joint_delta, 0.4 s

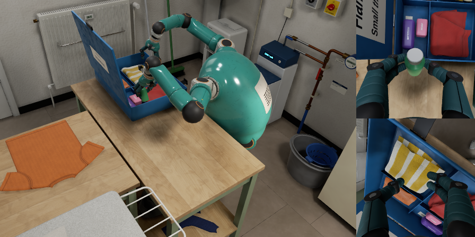R joints 132 51 -69 104 90 -97 -98, 531 -38 932, 31 0 -95, -95 0 -31, 47, tips 0 -33 146, 12 31 147, -12 31 147. L joints 121 131 -59 131 -56 81 -90, 372 342 981, 34 -24 -91, -57 -82 0, 31, tips 0 23 145, 12 -24 146, -12 -26 146. Torso joints 303. Base. Camera -235 1530 1925, 25 -72 -64, -93 -36 4

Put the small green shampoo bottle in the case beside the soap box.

R500500500500500500500501t500500500m500500500 L473439493518437381573485t500489497i500508498m500510498 B500500500
